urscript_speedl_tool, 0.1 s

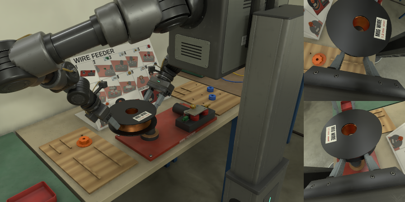R -17 567 1060, -50 72 -48, -69 0 72, 56. L -161 565 919, 40 83 39, 70 -1 -71, 56. Base. Camera 731, -1 46 89, 100 1 0

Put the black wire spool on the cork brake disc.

speedl(in_tool([-0.116, -0.004, -0.117, 0.00, 0.00, 0.00]), a=5) # right
rq_move(126) # right
speedl(in_tool([0.141, 0.014, 0.103, 0.00, 0.00, 0.00]), a=5) # left
rq_move(126) # left
set_base([0.000, 0.000, 0.00])
